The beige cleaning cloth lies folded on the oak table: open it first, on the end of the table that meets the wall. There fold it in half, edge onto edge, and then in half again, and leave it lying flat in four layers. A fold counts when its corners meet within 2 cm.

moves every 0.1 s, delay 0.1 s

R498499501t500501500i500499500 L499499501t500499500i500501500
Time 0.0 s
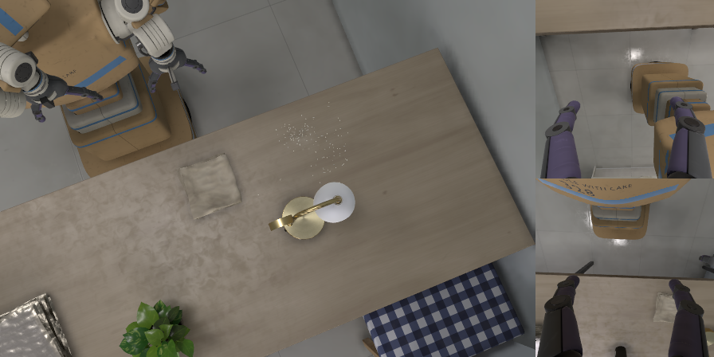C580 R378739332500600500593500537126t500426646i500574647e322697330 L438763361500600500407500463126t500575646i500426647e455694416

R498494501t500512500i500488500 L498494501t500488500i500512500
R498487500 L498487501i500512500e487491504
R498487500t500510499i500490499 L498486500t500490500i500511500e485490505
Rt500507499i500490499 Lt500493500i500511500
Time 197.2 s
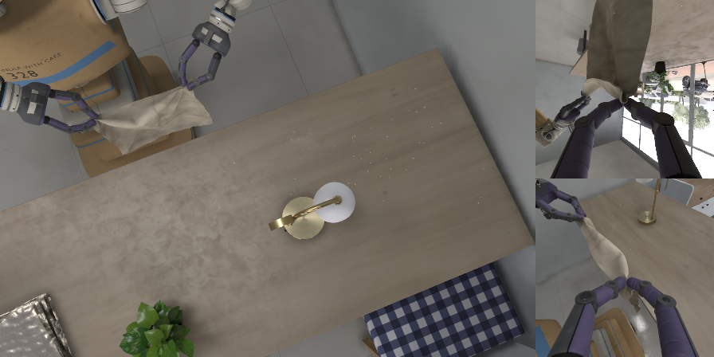C580 R395732323575565494481513403000t500494647i500511647e289675312 L453735346450538423585509449000t500506647i500490648e472740445

R501516493499501502500e509503498 L502515493503499497500
R504515486499503502500 L504514486503498496500
R508512479498504501500 L507512479503497496500
R510511474498505501500 L509510473504496495500t500490495i500515494
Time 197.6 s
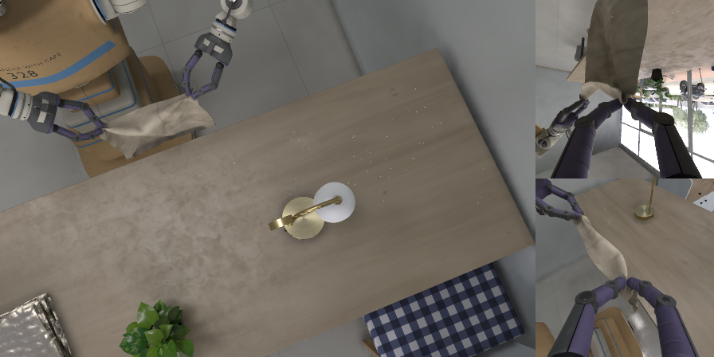C580 R397739317574567491477511403000t500494647i500511647e293677311 L455742340453544423587508451000t500506647i500490648e474737442

R510510471497505501500 L510509470504496495500t500489495i500517493
R511511467496505501500 L511509467504496495500t500487494i500519492
R513512464496505501500 L513510463504495494500t500486493i500520490
R514512463496505500500 L514510462504494494500t500484492i500522489
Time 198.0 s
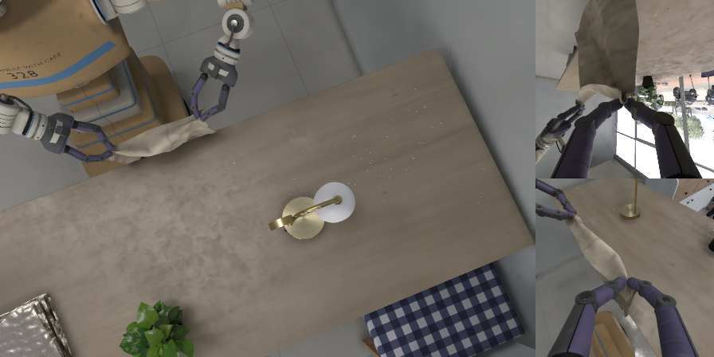C580 R403744303571568483471507405000t500494647i500511647e299681309 L460747326461552424590505456000t500506647i500490648e479730431

R514513462496505500500t500506497i500491496 L513510461504494494500t500483491i500524488
R514514462496504499500t500507497i500490496 L513512461504495495500
R514515463497503497500t500508496i500488495e515518492 L514513462503497496500
R514517463497502496500i500487495 L514514462502497497500e502489464
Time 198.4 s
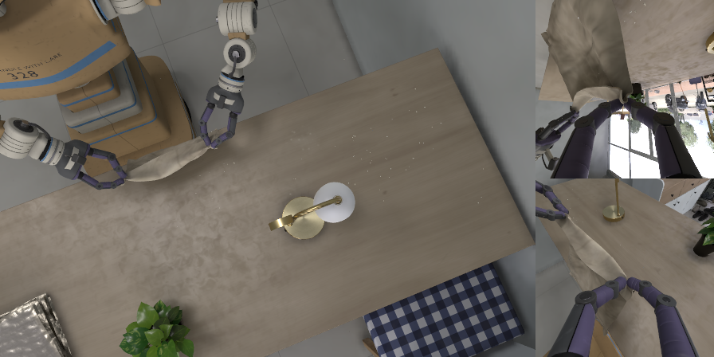C580 R409751287571567476466503406000t500495647i500511647e306688305 L467753310468559426592501461000t500506647i500490648e482724416

R513517462497502496500t500509496i500486494 L514514462502497497500e500489463
R512517464497502496500 L514515463502498497500
R512517465497501495500 L513515463502498497500
R512517466497501494500 L513515465
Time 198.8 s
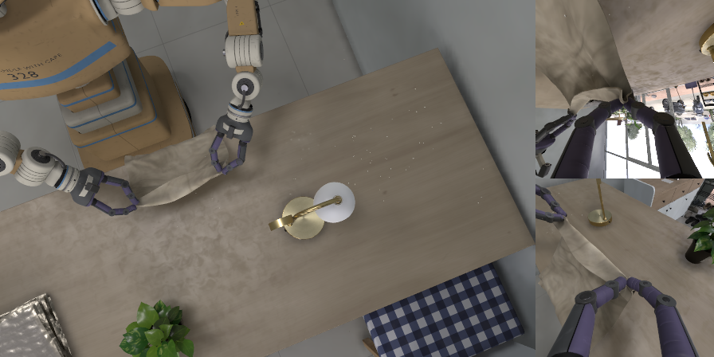C580 R416759272573562472464501407000t500495647i500510647e311698301 L473760294472563427593499463000t500506647i500490648e481720401

R511517469497501494500 L512515469
R511517471497500493500 L512515470498499499500
R510517472497500493500 L510515471
R509519470497500493500 L511516470
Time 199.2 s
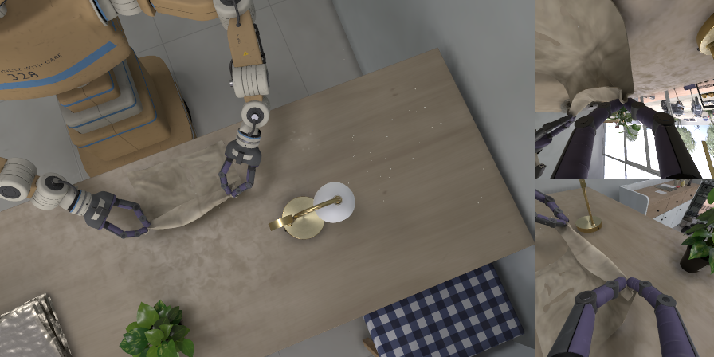C580 R421767257578554469463501407000t500495647i500510647e314710297 L479768280473563427593498464000t500506647i500490648e478722387

R509516473497500494500 L510514473499499500500
R505510483498500496500 L506508483
hold
Rt500508496i500488495 Lt500485493i500521490
